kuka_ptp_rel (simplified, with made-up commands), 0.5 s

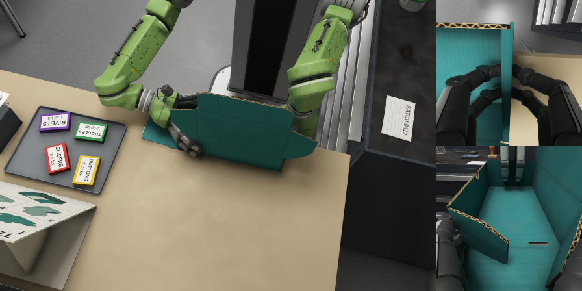R joints 16 3 40 32 116 -128 24, 494 -74 27, -3 96 -26, 100 4 4, 126, tips 18 -69 147, 18 87 138, -18 85 140, -18 -71 147. L joints -9 -14 65 55 50 -134 -29, 494 132 32, 1 0 -100, -4 100 0, 3, tips 18 7 143, 18 -12 142, -18 -12 143, -18 7 143. Torso joints 707. Base. Camera 965 71 841, -45 -11 -88, -27 96 2

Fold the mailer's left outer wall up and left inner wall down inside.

R: PTP_REL {A1 -0.05, A2 0.30, A3 -0.22, A4 -0.17, A5 -0.08, A6 0.11, A7 -0.08}
R: GRIP(125.4)
L: PTP_REL {A1 0.07, A2 0.46, A3 -1.16, A4 -0.02, A5 -0.76, A6 1.16, A7 -0.85}
L: GRIP(0.0)
L: SET_thumb({thumb_x 0.0, thumb_y 8.2, thumb_z 5.2})
L: SET_index({index_x 0.0, index_y -8.9, index_z 4.7})
L: SET_middle({middle_x 0.0, middle_y -10.8, middle_z 6.5})
L: SET_ring({ring_x 0.0, ring_y 13.5, ring_z 10.5})
